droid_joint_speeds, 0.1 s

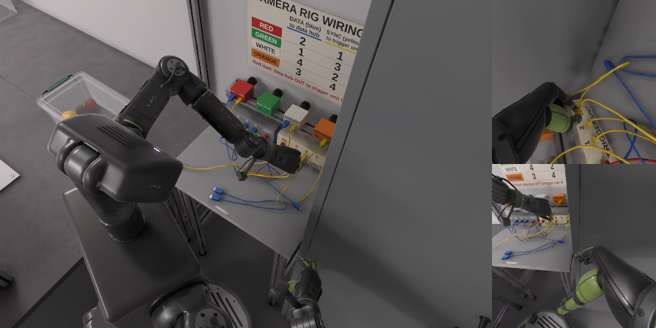R joints 56 81 -94 137 -145 20 -99, 312 -145 135, -14 61 -78, 98 22 -1, 96, tips 15 -12 123, 21 106 124, 4 106 125, -13 107 122, -28 104 102. L joints 92 43 -125 106 9 -33 39, 558 157 112, 62 27 -74, -39 92 1, 0, tips 16 -37 124, 16 -57 126, 7 -45 63, -10 -43 56, -22 -42 51. Torso joints 474. Base. Camera 60 -356 1085, 30 50 -81, 85 -53 -1

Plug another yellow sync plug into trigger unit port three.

[0.00, 0.00, 0.00, 0.00, 0.00, 0.00, 0.00, 0.00, 0.000, 0.000, 0.000, 0.000, 0.000, 0.000, 0.000, 0.000, 0.000, 0.000, 0.000, 0.000, 0.000, 0.000, 0.000, -0.32, -0.30, 0.13, -0.63, -0.10, 0.25, 0.05, 1.00, -0.013, 0.000, 0.009, 0.004, 0.011, -0.005, 0.000, 0.000, 0.000, 0.000, 0.000, 0.000, 0.000, 0.000, 0.000, 0.000, 0.000, 0.000, 0.00]
